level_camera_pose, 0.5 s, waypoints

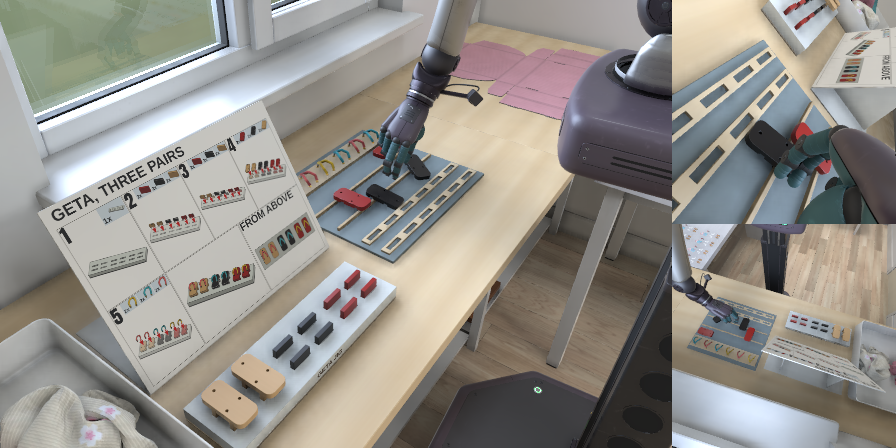R 137 646 1041, -15 98 11, -52 1 -86, 52, tips 15 13 124, 23 80 125, 6 80 125, -10 40 66, -22 39 60. Base. Camera 703, 0 61 79, 100 0 0
R534662510485598511448501414052t500500500i500500500m500500500r500500500l500500500 B500500500

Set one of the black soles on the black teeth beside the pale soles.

R533654505485598510448500415052i500500501l501500499
